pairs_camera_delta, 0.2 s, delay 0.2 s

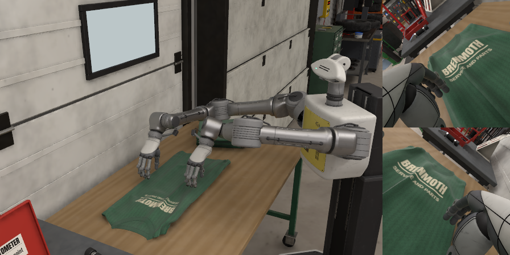R -176 196 1778, 1 93 37, -44 33 -84, 74, tips 11 6 134, 25 96 136, 7 96 135, -11 97 131. L 17 218 1675, 1 93 37, 52 -32 79, 75, tips 11 -5 134, 25 -96 136, 7 -96 135, -11 -97 131. Base. Camera 1697, -1 -93 -37

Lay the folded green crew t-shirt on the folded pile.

R: position x=+0 y=+10 z=+4 rotation rx=+0.1 ry=+0.0 rz=+0.1 grip=+1 thumb thumb_x=+0 thumb_y=+0 thumb_z=+0 index index_x=+0 index_y=+0 index_z=+0 middle middle_x=+0 middle_y=+1 middle_z=+0 ring ring_x=+0 ring_y=+0 ring_z=+0 | L: position x=-4 y=+20 z=+20 rotation rx=-0.2 ry=-4.2 rz=-1.6 grip=+1 thumb thumb_x=+0 thumb_y=+0 thumb_z=+0 index index_x=+0 index_y=+0 index_z=+0 middle middle_x=+0 middle_y=-1 middle_z=+0 ring ring_x=+0 ring_y=+0 ring_z=+0 | base forward=+0 left=+0 turn_left=+0.0
